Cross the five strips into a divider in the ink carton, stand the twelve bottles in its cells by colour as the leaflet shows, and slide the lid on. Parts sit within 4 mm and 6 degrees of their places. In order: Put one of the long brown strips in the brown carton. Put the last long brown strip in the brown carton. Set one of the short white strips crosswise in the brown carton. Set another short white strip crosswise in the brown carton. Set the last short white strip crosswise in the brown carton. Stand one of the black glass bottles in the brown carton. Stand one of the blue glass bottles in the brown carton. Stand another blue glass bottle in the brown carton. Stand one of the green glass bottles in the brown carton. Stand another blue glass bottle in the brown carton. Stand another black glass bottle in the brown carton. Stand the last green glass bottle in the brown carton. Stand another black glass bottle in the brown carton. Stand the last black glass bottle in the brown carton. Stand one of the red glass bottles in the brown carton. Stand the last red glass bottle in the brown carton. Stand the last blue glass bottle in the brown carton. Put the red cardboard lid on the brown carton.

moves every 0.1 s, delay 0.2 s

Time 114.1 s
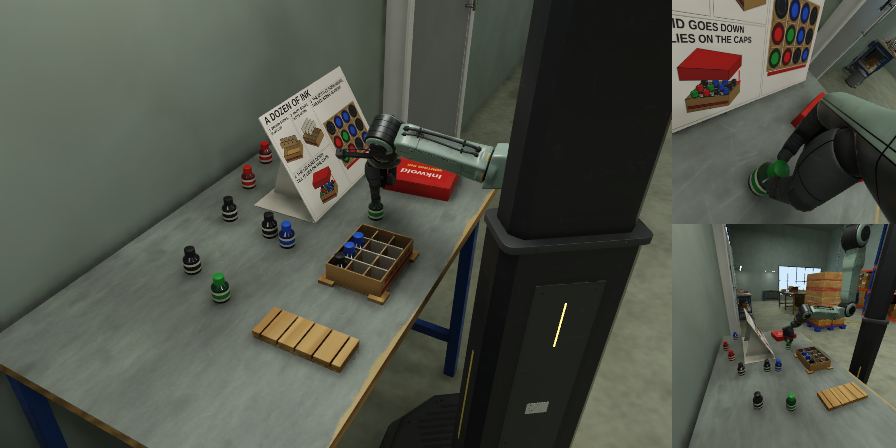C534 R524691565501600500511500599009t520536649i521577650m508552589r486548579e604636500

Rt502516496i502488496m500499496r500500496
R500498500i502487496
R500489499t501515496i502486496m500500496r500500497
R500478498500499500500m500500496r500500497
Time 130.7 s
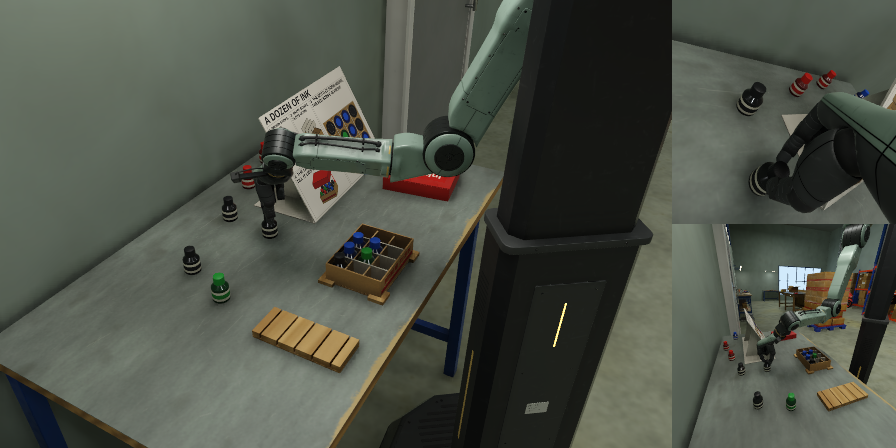C534 R457692546500600500472500596009t519535649i521573650m508553587r486549578e555629509

R501488500m500500496r500500497
R504477499m500500496r500500497
R511471497m500500496r500501497
R520472495m500500496r500501497
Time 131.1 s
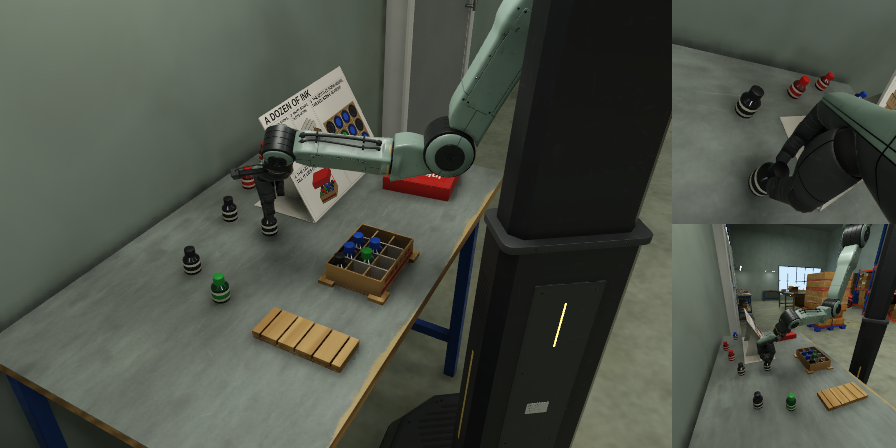C534 R457688546500600500472500596008t519535649i521573650m508553582r486549574e555629509

R532478493
R542486490m500500497r500501497
R549493488
R552497487m500501498r500501498
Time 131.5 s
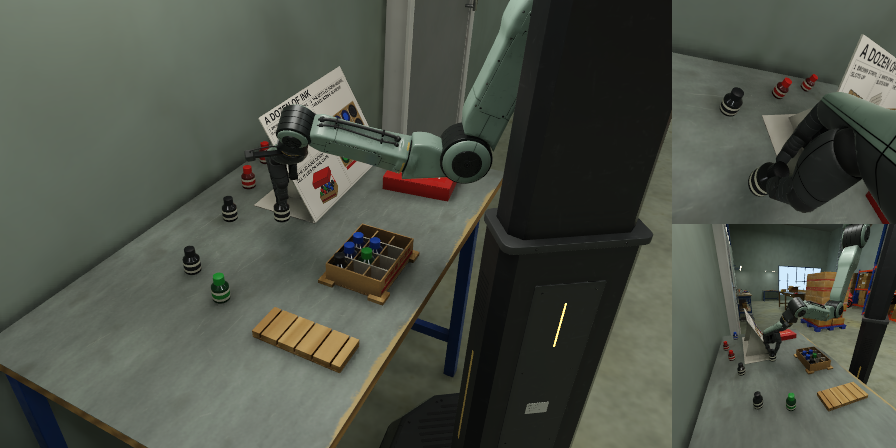C534 R468677543499600500472500596008t519535649i521573650m509553578r486549570e564632508

R553498487
R552497488r500501499
R552498488
R550498488
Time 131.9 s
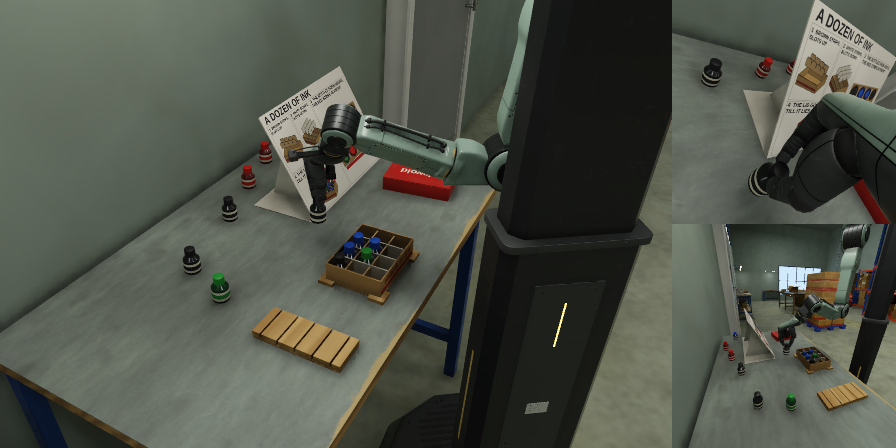C534 R491675537499600500472500596009t519535649i521573650m509554576r486551568e585636505

R544499489
R536502491
R524506494
R513508497
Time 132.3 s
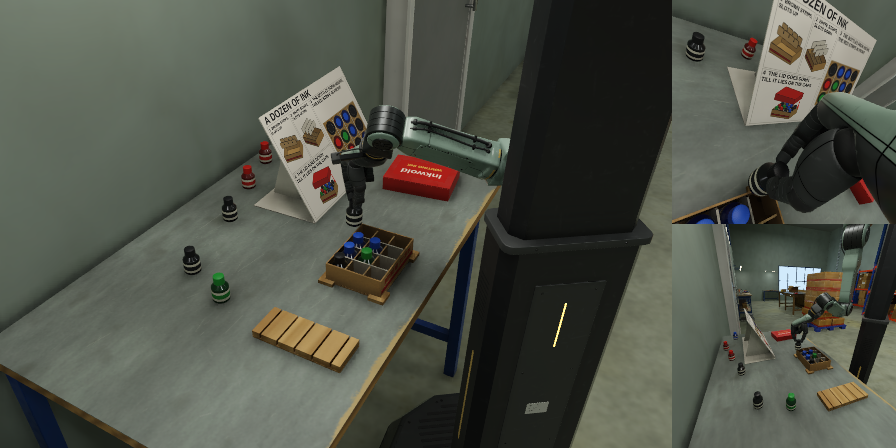C534 R511674532499600500472500596009t519535649i521573650m509554576r486551567e606636505

R505505499
R502502500
hold
hold
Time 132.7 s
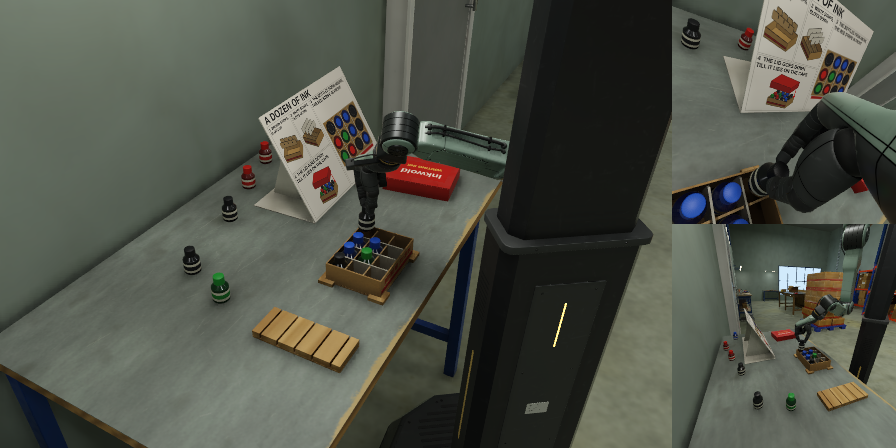C534 R516677531500600500472500596009t519535649i521573650m509554576r486551567e614635505

R500504500
R499508500499500499500
R500510501
R500510501
R500511500
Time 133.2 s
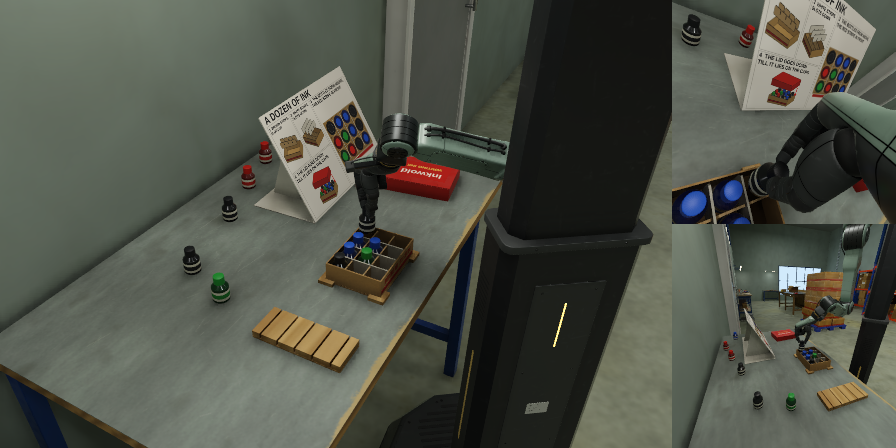C534 R516679531501600499472501596009t519535649i521573650m509554576r486551567e614635505

R500512500
R500514500
R500514500
R500513500
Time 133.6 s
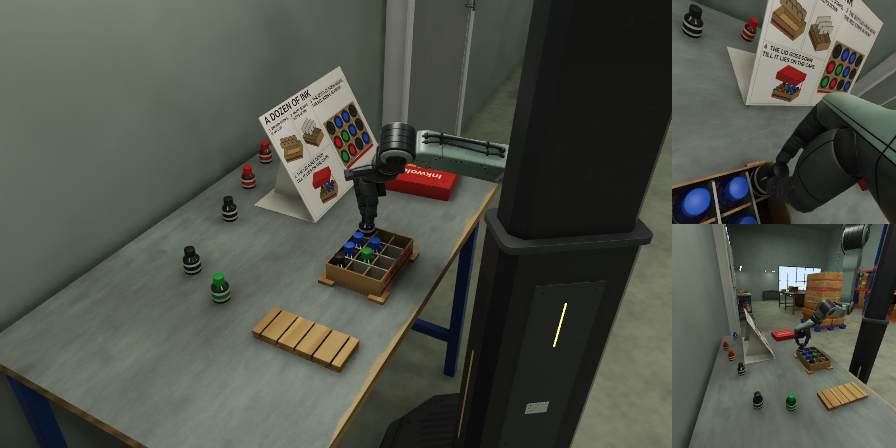C534 R516684531501600499472501596009t519535649i521573650m509554576r486551567e614635505

R501512500
R501508500
hold
hold
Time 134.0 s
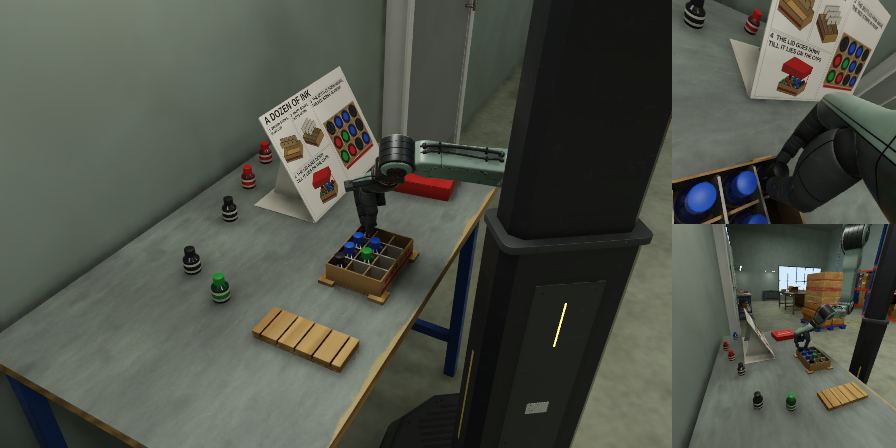C534 R516690531501600499472501596009t519535649i521573650m509554576r486551567e615635505

R500500500t502512497i502489497
Rt501504499i501496499
R500501500t500499500i500501500
hold
Rt500499500
Ri500501500
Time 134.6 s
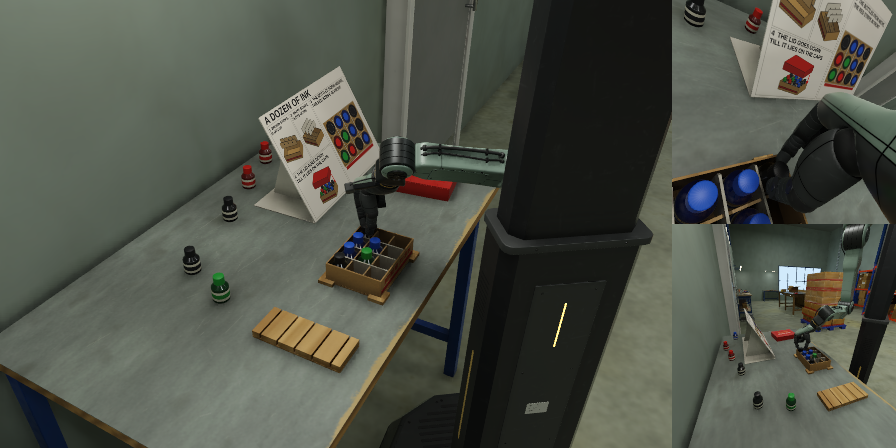C534 R516691531501600499472501596010t519534649i521574651m509554576r486551567e615635505

R500500500t500497500i499503500
R500498500t500493500i498509500m500499503r500499503
R499490499t500493500i498511499m500500505r500497507
R495482497t500497500i498511499m499499509r500498509
R485482492500499500500t500501500i499503500r500498507
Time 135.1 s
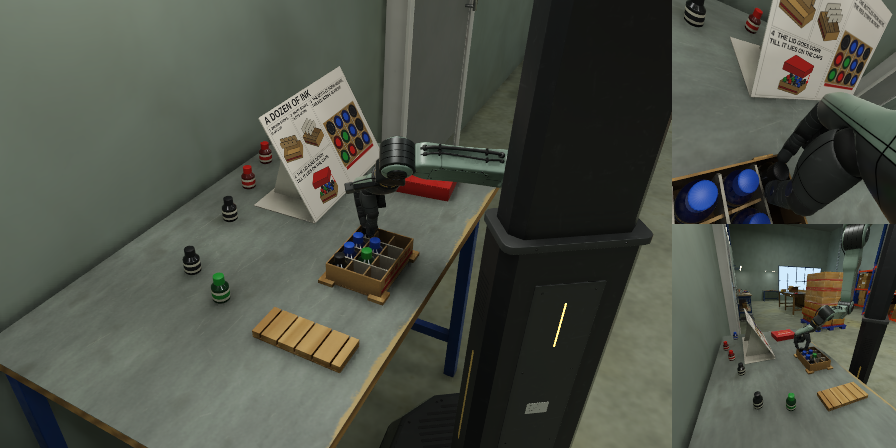C534 R517690531501600499472501596018t519529649i520579650m509553577r486551569e615635505

R475486486500497500500i500499500m500501505r500500505
R465491480500495500500i500497500m500500503r500500503
R457496476500494500500i500497500m500500503
R455499475500493500500m500500502r500500501
